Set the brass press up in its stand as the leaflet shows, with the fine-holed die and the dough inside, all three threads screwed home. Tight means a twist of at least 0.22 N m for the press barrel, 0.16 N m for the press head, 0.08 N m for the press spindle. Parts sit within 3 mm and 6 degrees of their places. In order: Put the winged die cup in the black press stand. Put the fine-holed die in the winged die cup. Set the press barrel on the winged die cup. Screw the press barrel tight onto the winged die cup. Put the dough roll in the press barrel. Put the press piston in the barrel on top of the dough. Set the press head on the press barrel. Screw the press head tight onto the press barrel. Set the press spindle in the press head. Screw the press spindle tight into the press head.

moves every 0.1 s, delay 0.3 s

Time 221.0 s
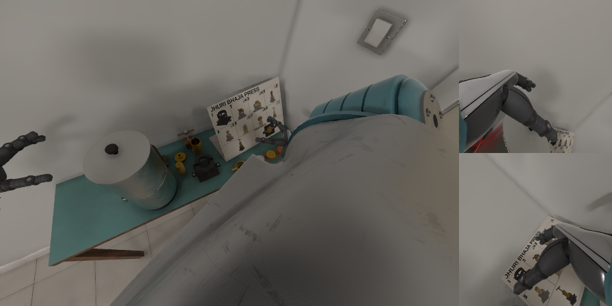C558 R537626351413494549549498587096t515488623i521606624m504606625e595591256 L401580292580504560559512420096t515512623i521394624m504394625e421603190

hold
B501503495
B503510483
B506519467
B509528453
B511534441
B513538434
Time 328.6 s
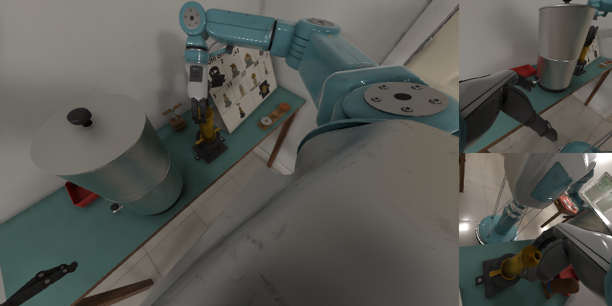C558 R484596342500600500490500401051t515511624i521577625m504577625e550551350 L427609229558575533550500413096t515512623i521394624m504394625e437578124

R500505500
R500505500
R500505500e500498500
R500505500
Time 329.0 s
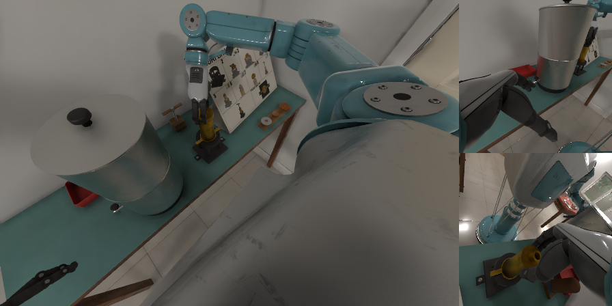C558 R484598342500600500490500401051t515511624i521577625m504577625e550552350 L427609229558575533550500413096t515512623i521394624m504394625e437578124

R500504500
hold
R500499501
hold
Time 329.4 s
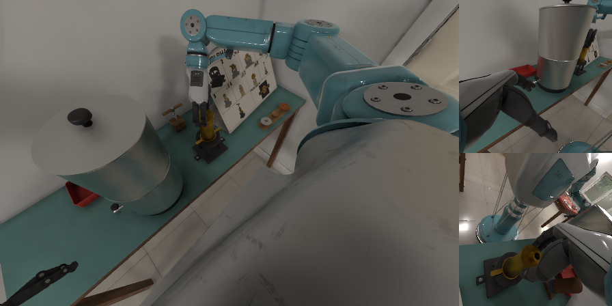C558 R484600342500600500490500401051t515511624i521577625m504577625e550552350 L427610229558575533550500413096t515512623i521394624m504394625e437578124

hold
R500500500
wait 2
R500500501500523500500
R500500501501547500500
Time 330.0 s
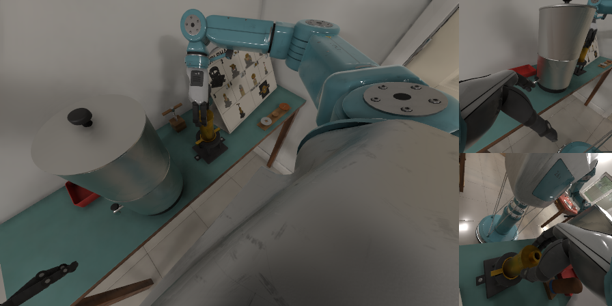C558 R484600342500600499490499401051t515511624i521577625m504577625e550552350 L427610229558575533550500413096t515512623i521394624m504394625e437578124

R500500501501557500500
R500501501500557500500t503532494
R500501502500555500500
R501500502500551500500
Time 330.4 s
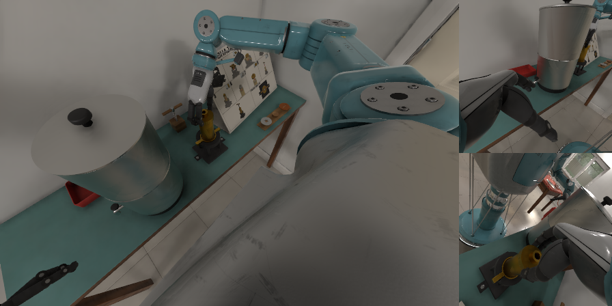C558 R483600342500600500450500413051t515511624i521577625m504578625e558551349 L427610229558574533550500413096t515512623i521394624m504394625e437578124

R502501502500548500500
R502501501501546500500
R502501501501545500500
R501501501500546500500
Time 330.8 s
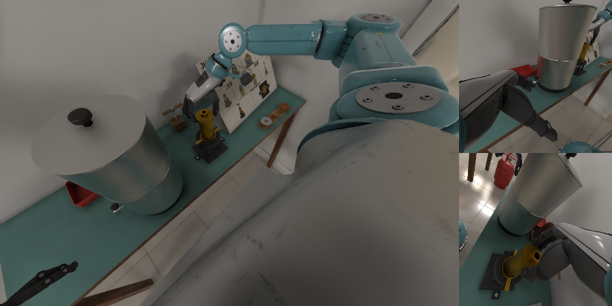C558 R483600343500600500404500472051t516512625i521578626m504578625e575548344 L427610229558574533550500413096t515512623i521394624m504394625e437578124

R501501502500547500500e490502505
R501501502501550500500
R502501502501554500500
R502501502500557500500
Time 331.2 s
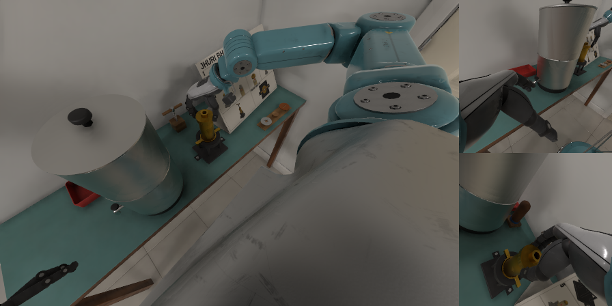C558 R483600343500600500407500536051t516512625i521578626m504578625e579547342 L427610229558574533550500413096t515512623i521394624m504394625e437578124

R501501502500558500500e441518513
R501501501501546499500t500516498i499489498m500494498
R501501500501524499500t500501500i500501500m500501500
R502501500500507499500t500499500
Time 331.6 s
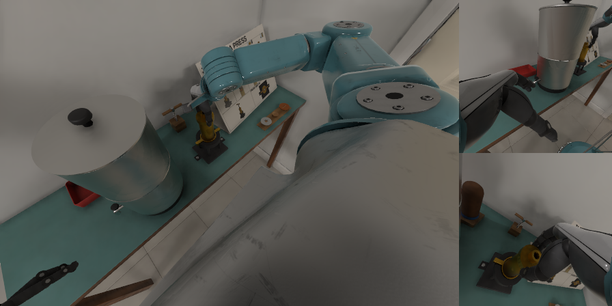C558 R483600343499600500459500591051t517512625i521578626m504577625e565551347 L427610229558575533550500413096t515512623i521394624m504394625e437578124

Rt500499500i500502500m500502500
Rt499499500i500502500m500502500
Rt499499500i500503500m500503500
Rt499494500i500508500m500508500
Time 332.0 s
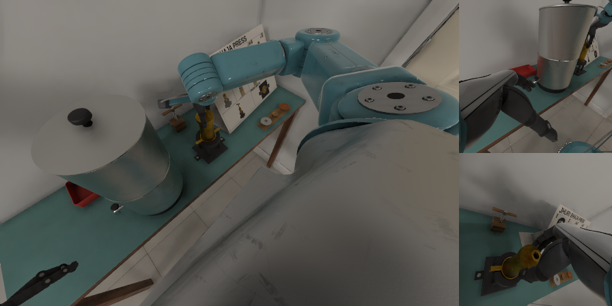C558 R483600343500600501490499599055t518509625i521579626m504579625e552555349 L427610229558575533550500413096t515512623i521394624m504394625e436578124

Rt499493500i500510500m500510500
Rt499495500m500508500
Rt499499500
R499500500500489500500
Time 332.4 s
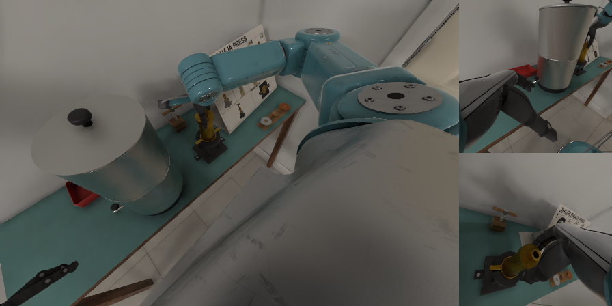C558 R484600343501600501489499599065t517505625i521586626m504585625e552555349 L427610229558575533550500413096t515512623i521394624m504394625e436578124

R500500500500468500500
R501500499500453500500
R502499499500447500500
R501499499499447500500
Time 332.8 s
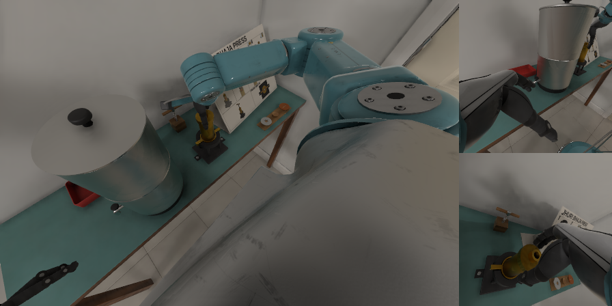C558 R483600343501600501478499598073t516503625i521591626m504591625e554555349 L427610229558574533550500413096t515512623i521394624m504394625e437578124

R500500500499449500500
R500500500499452501500
R500499500499455501500
R499499501499456501500
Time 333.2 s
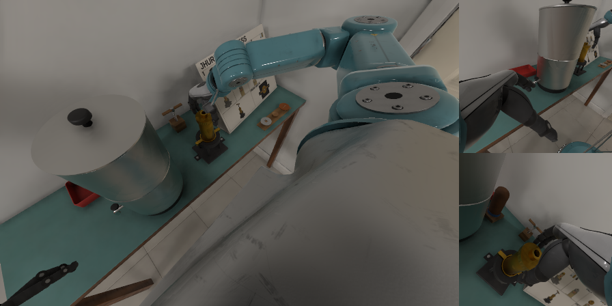C558 R484600343502600501418501557073t516503625i521591626m504591625e574549344 L427610229558574533550500413096t515512623i521394624m504394625e437578124

R499499501499457501500
R499499501500456501500
R500500500500454501500e477504510
R500500500500451500500
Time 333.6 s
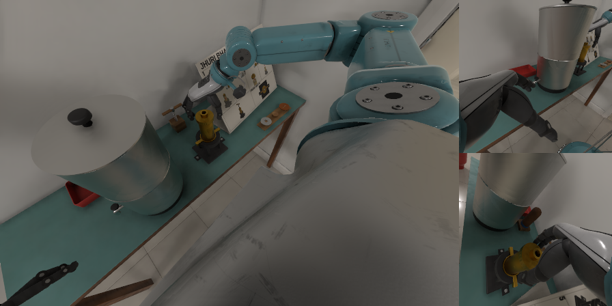C558 R484600343501600500400501495073t516503625i521591626m504591625e579546342 L427610229558574533550500413096t515512623i521394624m504394625e437578124

R499500500500448500500
R499500499500446500500
R500500499500446500500
R500500500500447499500e450505507
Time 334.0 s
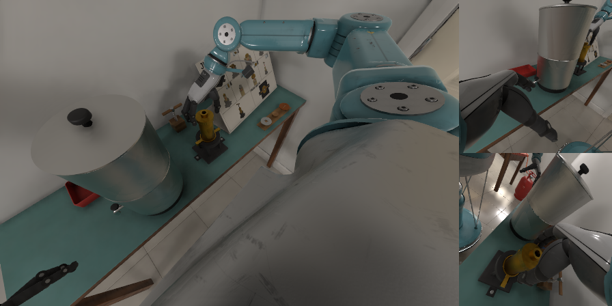C558 R484600343500600501425500434073t516503625i521591626m504591625e571548345 L427610229558575533550500413096t515512623i521394624m504394625e437578124

R500500500500447499500
R500500500501446499500
R500501499501455499500t500504500i500496500m500495500e463495500
R500500500501474499500t500509500i500490500m500489500
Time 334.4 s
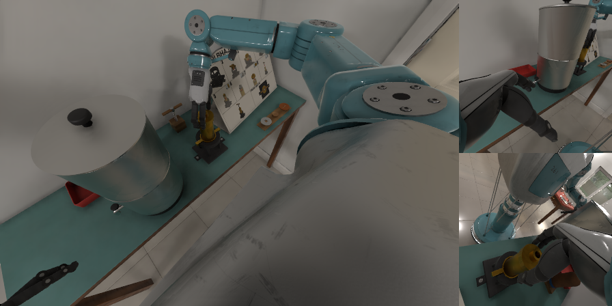C558 R483600343499600499492499400073t516503625i521591626m504591625e552552349 L427610229558575533550500413096t515512623i521394624m504394625e436578124

R501500501501499499500t500511500i500489500m500488500e499491501
R501501500501527499500t499510500i500489500m500489500e520493502
R501501500501546499500t499509500i500495500m500499500
R501501501500553500500t500504499m500498499
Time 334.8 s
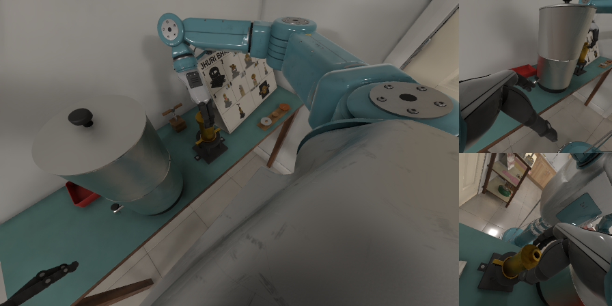C558 R484600343500600499542499409060t516509625i521584626m504583625e538551350 L427610229558575533550500413096t515512623i521394624m504394625e437578124

R500501501500554500500t503519497i499489498m500493498
R500501501500555500500t504532493i499478496m500487497
R501500501500555501500t504537490i499475494m500485496
R501500501501555501500t504539489i499472493m501483496
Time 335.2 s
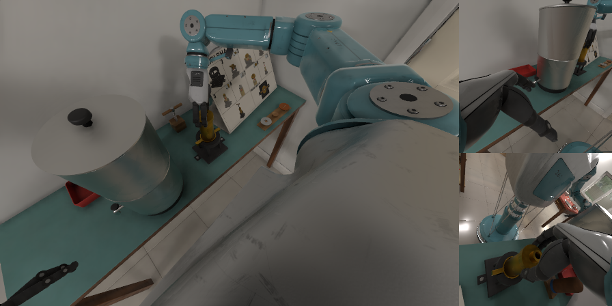C558 R484600343500600500480500402053t514512624i522580626m504581625e550549350 L427610229558574533550500413096t515512623i521394624m504394625e437578124

R501500501500553501500m501482496
R501500501500549501500
R501500501500546500500t504537490i498473493m500483496
R502501500500545500500t503534491i498475494m500484496
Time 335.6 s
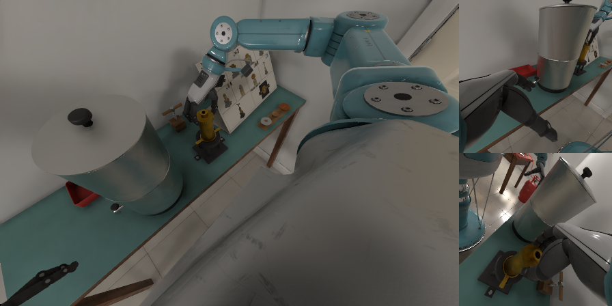C558 R483600343500600501417501444050t515514624i523579625m504580625e569547346 L427610229558574533550500413096t515512623i521394624m504394625e437578124

R502501500500544500500t503532492i498477495m501485497
R501501501501544500500t502530493i498478496m501486497
R501501502501547500500t502528494i498479496m501487497
R501501501501550501500t501527494i498480496e477505510
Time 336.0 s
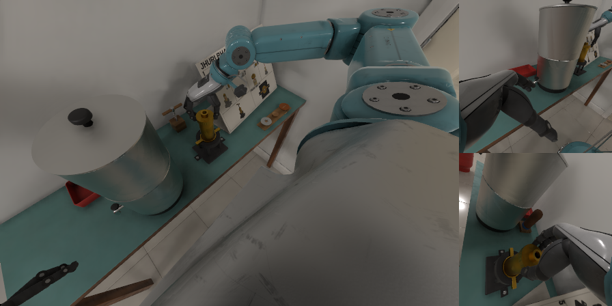C558 R484600343501600500400501507050t516514624i523579625m503579625e579545342 L427610229558574533550500413096t515512623i521394624m504394625e437578124

R501501501501553501500
R501501501500554500500
R501501501500554500500t500529494i498479496e444510514
R501500501501546499500t500518497i499487498m500492498
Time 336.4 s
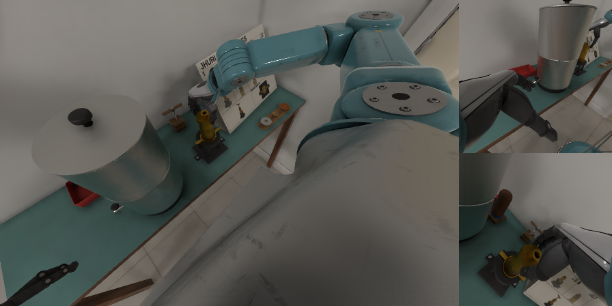C558 R483600343500600500426500568051t517514624i522579625m504579625e575547344 L427610229558575533550500413096t515512623i521394624m504394625e437578124

R501500501501526499500t500503500i500498500m500499500
Rt501500500i500501500m500501500
Rt501500500i500502500m500502500
Rt499500500i500503500m500503500
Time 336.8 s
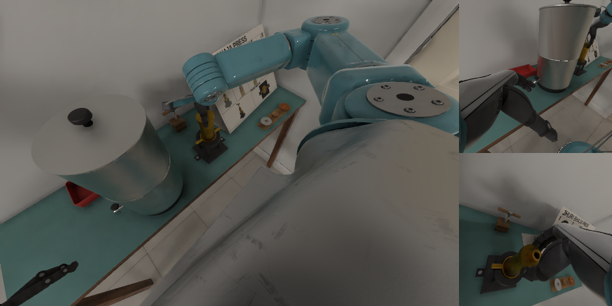C558 R484600343500600501487499599052t517512624i522579625m504579625e555550349 L427610229558574533550500413096t515512623i521394624m504394625e437578124

Rt499499500i500503500m500504500
R500500500500500500500t498493500i500507500m500507500
Rt498491500i499510500m500510500
Rt498494500i499507500m500507500
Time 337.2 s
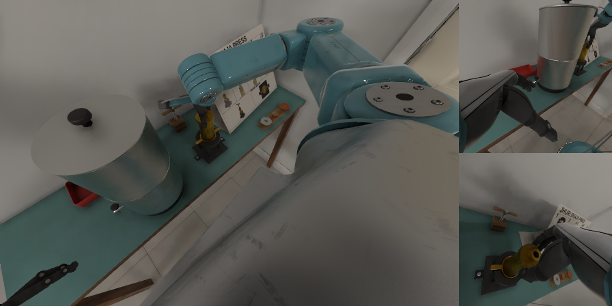C558 R484600343500600501489499599057t518510624i522582625m504581625e552551350 L427610229558575533550500413096t515512623i521394624m504394625e437578124

Ri499502500
hold
Rt500501500
hold
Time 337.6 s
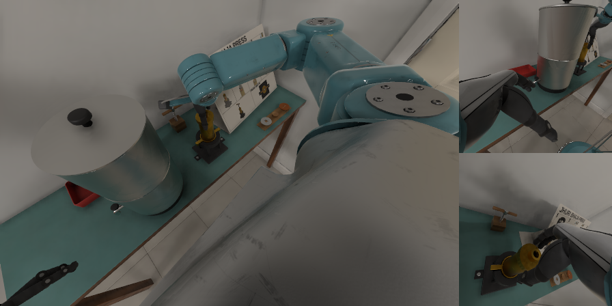C558 R484600343500600501489499599073t515502625i521591626m504591625e552551350 L427610229558575533550500413096t515512623i521394624m504394625e437578124

hold
R500500500500479500500
R500501500500457500500
R501500500500447500500
R501500500500447500500
R500499500500448500500
R500499500499450500500
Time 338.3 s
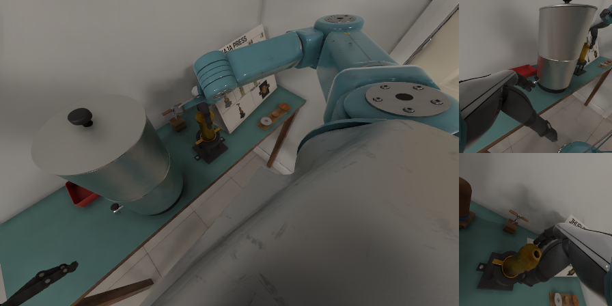C558 R484601343501600501453500588073t515503625i521591626m504591625e561549348 L427610229558574533550500413096t515512623i521394624m504394625e436578124

R500499500499453501500
R500499501499456502500
R500499501500457501500
R500499501500457501500
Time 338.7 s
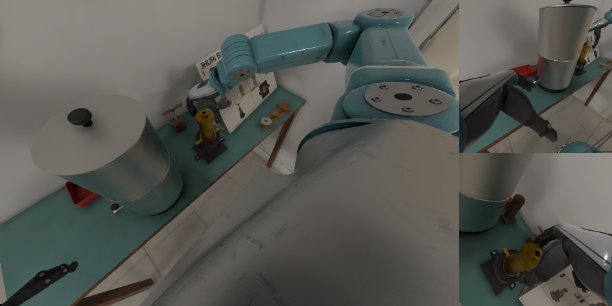C558 R484601343502600501406501534073t515503625i521591626m504591625e577545343 L427610229558574533550500413096t515512623i521394624m504394625e436578124

R499500501500455500500e481501509
R499500500499452500500
R499500500500449500500
R500500499500447500500
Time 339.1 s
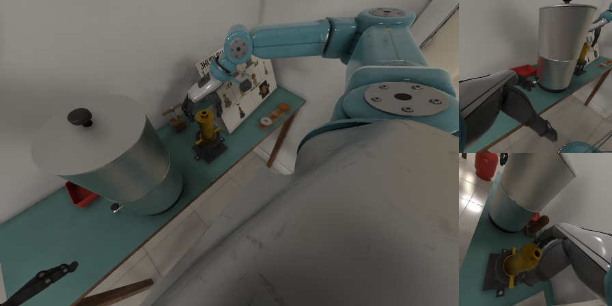C558 R484600343500600501404500473073t515503625i521591626m504591625e578545343 L427610229558574533550500413096t515512623i521394624m504394625e437578124

R500500499500446500500e453505512
R500500499500446499500
R500500500500447499500
R500501500500447499500
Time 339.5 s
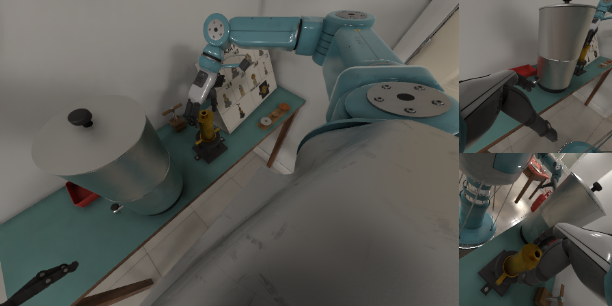C558 R484600343499600500447500415073t515503625i521591626m504591625e564548348 L427610229558575533550500413096t515512623i521394624m504394625e436578124

R500501500501449499500t500501500i500499500m500498500e457499500
R500500500501464499500t500507500i500493500m500492500
Rt500511500i500489500m500488500
R501501500501514499500t500511500i500489500m500488500
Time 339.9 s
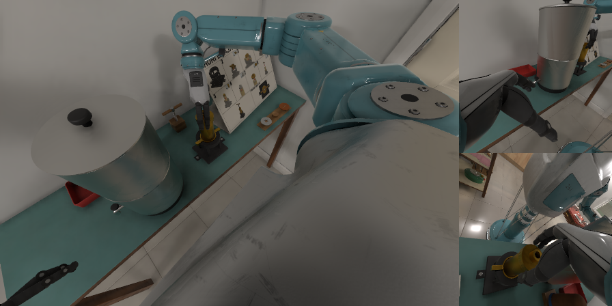C558 R484600343499600499521499402073t515503625i521590626m504591625e545549350 L427610229558575533550500413096t515512623i521394624m504394625e436578124

R501501500501538500500t500510500i500490500m500495500
R501501501501551500500t500503500i500497500
R501501501500554500500t502518497i499489498m501494498e546496498
R501501501500555500500t504533493i499479496m501489497
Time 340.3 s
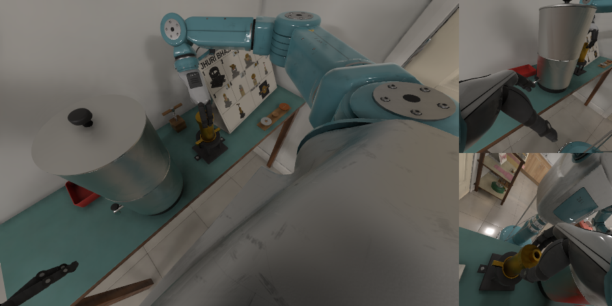C558 R483600343500600500527500404054t515511625i521581626m504580625e539549350 L427610229558575533550500413096t515512623i521394624m504394625e437578124

R501500501500555500500t505538490i499474494m501486497
R501500501500554501500t505539489i499472493m500484496
R501500501500554501500
R501500501500551501500
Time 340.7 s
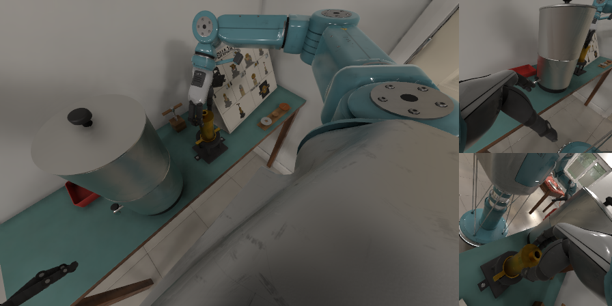C558 R484600343500600500453500412051t514514624i521580625m504580625e557548349 L427610229558574533550500413096t515512623i521394624m504394625e437578124

R501500501500548501500t504537489
R501501500500546500500t503535490i499474494m501485497
R502501500500544500500t502533491i499475495m501486497
R502501500500544500500t502532492i499476495m501487497
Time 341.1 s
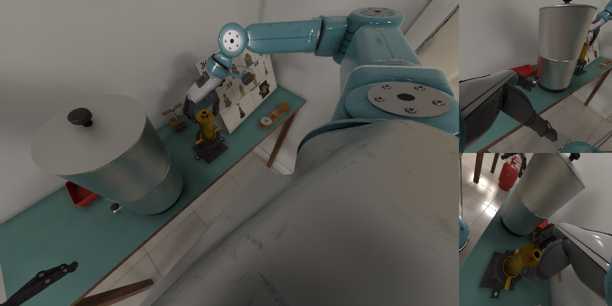C558 R483600343500600501406500467050t516514625i521580625m503579625e574545344 L427610229558574533550500413096t515512623i521394624m504394625e437578124

R501501500500545500500t502530493i499477495
R501501501501547501500t502529494i499478496e484503507
R501501501501549501500m500488498
R501501501501552500500t501529494
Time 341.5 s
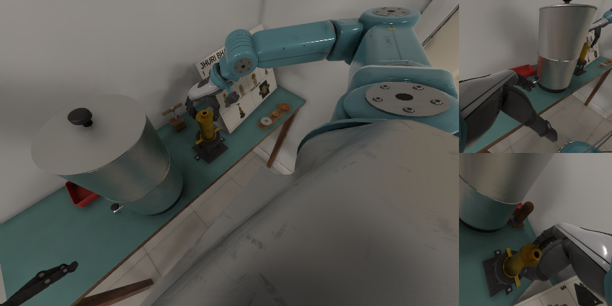C558 R484600343501600500404501530051t516514624i521580625m504579625e579545342 L427610229558574533550500413096t515512623i521394624m504394625e437578124

R500501500500554500500e447511516
R500501500500554500500t500527495i499481497m501490498
R501500500501539499500t500512499i500492499m500496499
R501500500501518499500t501500500i500501500m500501500
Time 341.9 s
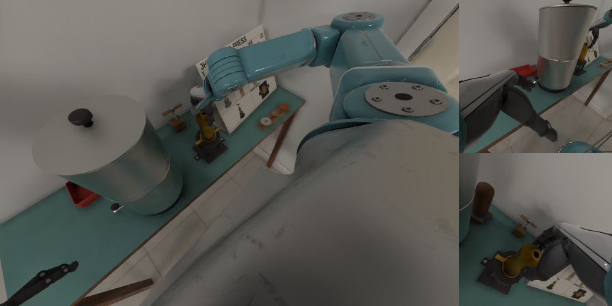C558 R483601343500600500447500585051t517513625i521580625m504578625e569548346 L427610229558575533550500413096t515512623i521394624m504394625e436578125

Rt501500500i500502500
Rt501500500i500502500m500502500
Rt500499500i500502500m500502500
Rt500497500i500504500m500504500
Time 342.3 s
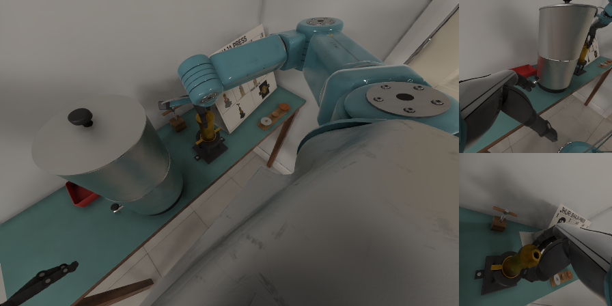C558 R484600343500600501490499599054t516511625i522580625m504579625e552551350 L427610229558575533550500413096t515512623i521394624m504394625e437578124

Rt499491499i500509500m500509500
Ri500509500m500509500
Rt499495500i500504500
R500500500500499500500t499499500
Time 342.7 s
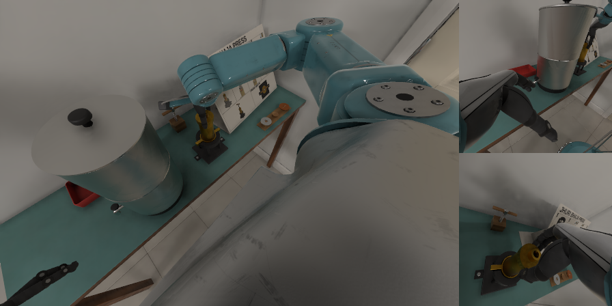C558 R484601343501600501490499599060t517509625i522585626m504582625e552551350 L427610229558575533550500413096t515512623i521394624m504394625e436578124

R500500500500485500500
R500501500499464500500
R501501500499451500500
R501500500500447500500
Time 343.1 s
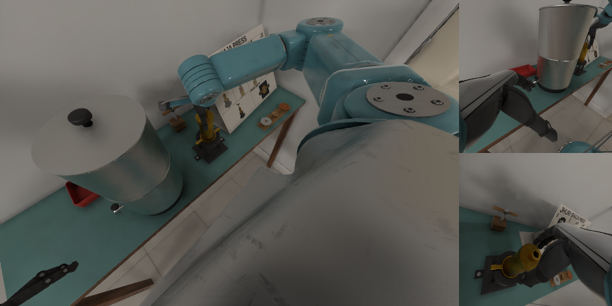C558 R484601343501600501487499599073t516502624i522591626m504590625e552551350 L427610229558574533550500413096t515512623i521394624m504394625e437578124

R500499500500447500500
R500499500500449501500
R500499500499452501500
R500499501499455501500
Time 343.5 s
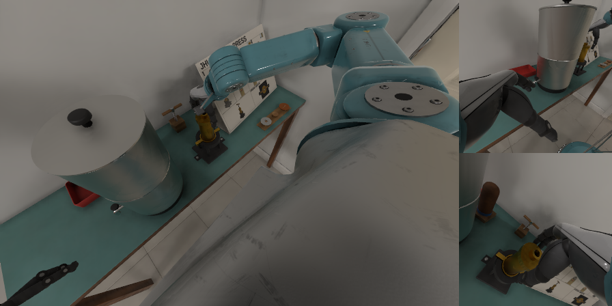C558 R484601343502600501427501569073t515503624i522591626m504590625e570547346 L427610229558574533550500413096t515512623i521394624m504394625e436578124

R499499501499457501500
R499499501500457501500
R499499501500456501500e484500508
R500500500500454500500
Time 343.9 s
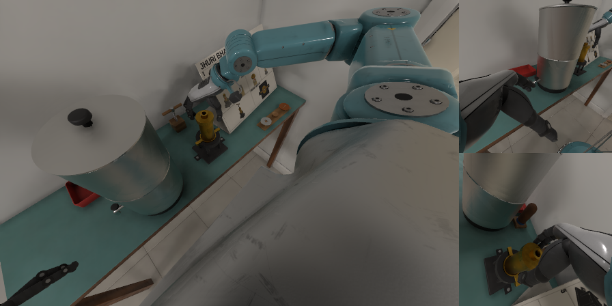C558 R484601343501600501400501508073t515503624i522591626m504590625e579545342 L427610229558574533550500413096t515512623i521394624m504394625e437578124

R500500500500450500500
R500500499499447500500
R499500499499446500500
R499500499500446499500e451504510
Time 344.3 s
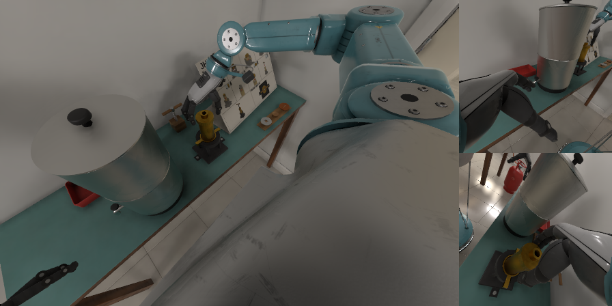C558 R484601343500600501416500446073t515503624i522591626m504590625e573545345 L427610229558575533550500413096t515512623i521394624m504394625e437578124

R500501499500447499500
R500500500501447499500
R500500500501447499500t500502500m500499500e454499501
R500500500501458499500t500508500i500495500m500494500
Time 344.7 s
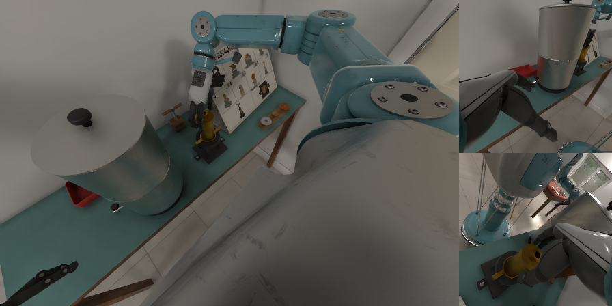C558 R484600343499600499477499403073t515502624i522591626m504590625e556548349 L427610229558575533550500413096t515512623i521394624m504394625e437578124

R500500500501477499500t500513500i500489500m500488500
R501501501501492499500t500513500i500489500m500488500
Rt500510500i500489500m500493500
Rt500506500i499496500m501498500
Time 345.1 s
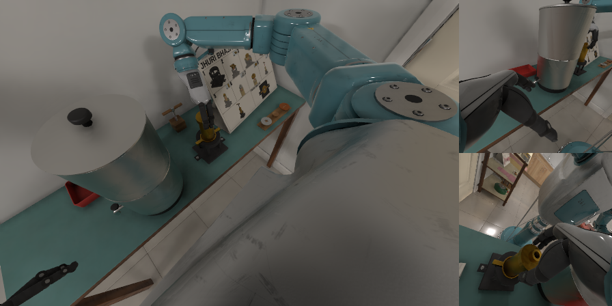C558 R484600343500600499541499409065t516507624i522587626m504586625e539548350 L427610229558575533550500413096t515512623i521394624m504394625e437578124

R501500500500500500500t501522497i499488498m501493498
Rt503536491i499479496m501489497
R500501500500505500500t503539489i499476495m500487496
R500501500500523500500t504540488i499474494m500484496
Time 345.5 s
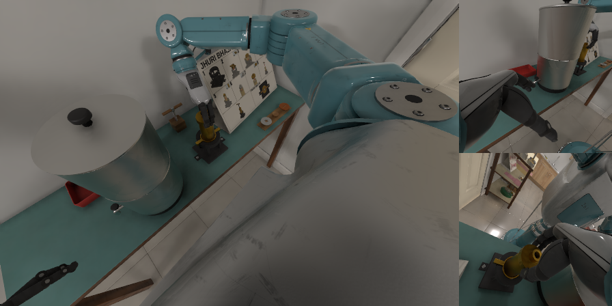C558 R484600343500600500544499410053t515512624i521581626m504580626e537548350 L427610229558575533550500413096t515512623i521394624m504394625e437578124

R500500500500542500500
R500500500500552500500
R500500500500554500500t503538489m501485497e547495497
R501501500500554500500t503536490i500476495m501486497
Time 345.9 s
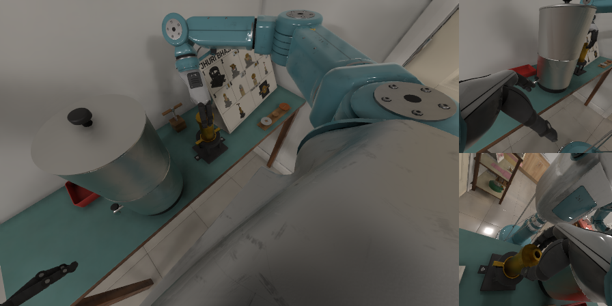C558 R484600343500600500524500403050t515514624i521580625m503579625e540548350 L427610229558574533550500413096t515512623i521394624m504394625e437578124

R501501501501554501500t503533491i500478495m501487497
R501501501501554501500t503531492i499480496m501488497
R501501501500553501500t503529493
R501501501500550501500t502528494i499481497m501488498
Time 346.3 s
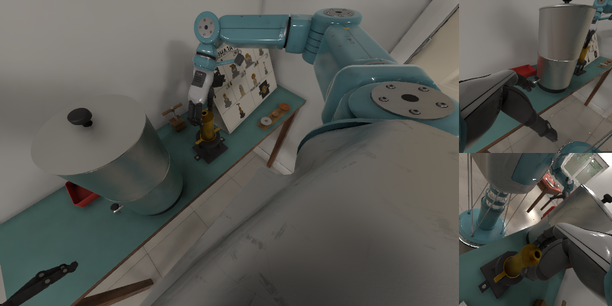C558 R484600343500600500449500414051t515514625i522580625m503580625e558547349 L427610229558574533550500413096t515512623i521394624m504394625e437578124

R501501501500547500500
R501501501500544500500i499480497
R501501500500543500500t502529493
R501501500501544500500t502531493i499478496m500487497
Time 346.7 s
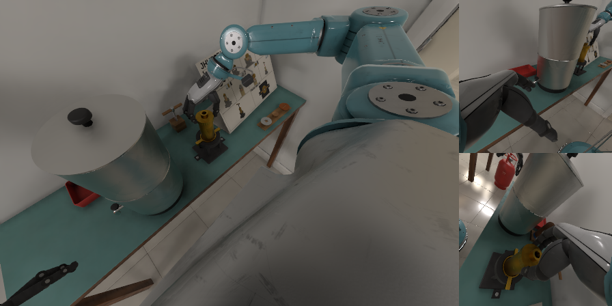C558 R484600343500600500404500471051t516515624i522581625m504580626e575545344 L427610229558574533550500413096t515512623i521394624m504394625e437578124

R501501501501545499500t502533492i499477496m500486497
R501501501500547500500t502534491i498476495e482502509
R501501501500550500500
R501501501501552499500
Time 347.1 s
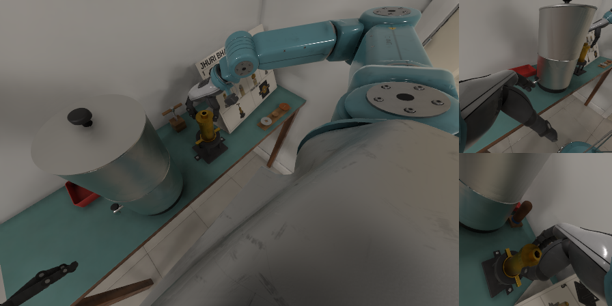C558 R484600343500600500406500533051t516515624i522581625m504580626e579545342 L427610229558574533550500413096t515512623i521394624m504394625e437578124

R500501501501554499500t502533491
R501501501500552500500t501527494i499481497m501489497
R501501501500534500500t500511499i500493500m500496500
R501500501500514499500t499500500i500501500m500501500
